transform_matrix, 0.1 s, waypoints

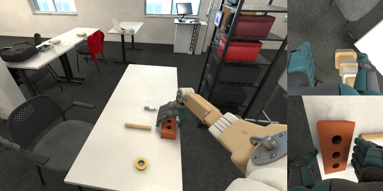R 546 -598 57, 25 6 -97, 69 69 22, 122, tips 0 -74 181, 43 73 184, 14 73 184, -14 73 184, -43 73 184. L 653 241 288, 0 0 -100, 0 -100 0, 156, tips 0 97 180, 43 -93 183, 14 -93 183, -14 -93 183, -43 -93 183. Head -36 36. Camera 94 -55 777, 65 -47 -59, -59 -81 0
right matrix: -0.683 0.688 0.246 0.546 0.719 0.693 0.058 -0.598 -0.131 0.217 -0.967 0.057; gripper: 0.122; thumb: 0.000 -0.074 0.181; index: 0.043 0.073 0.184; middle: 0.014 0.073 0.184; ring: -0.014 0.073 0.184; little: -0.043 0.073 0.184
left matrix: 1.000 0.000 -0.002 0.653 0.000 -1.000 0.002 0.241 -0.002 -0.002 -1.000 0.288; gripper: 0.156; thumb: 0.000 0.097 0.180; index: 0.043 -0.093 0.183; middle: 0.014 -0.093 0.183; ring: -0.014 -0.093 0.183; little: -0.043 -0.093 0.183
head: -0.628 0.628

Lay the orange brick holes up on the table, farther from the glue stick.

right matrix: -0.689 0.683 0.244 0.546 0.712 0.700 0.053 -0.598 -0.135 0.210 -0.968 0.047; gripper: 0.126; thumb: 0.000 -0.077 0.181; index: 0.043 0.075 0.184; middle: 0.014 0.075 0.184; ring: -0.014 0.075 0.184; little: -0.043 0.075 0.184
left matrix: 1.000 0.000 -0.001 0.653 0.000 -1.000 0.001 0.241 -0.001 -0.001 -1.000 0.288
head: -0.610 0.641
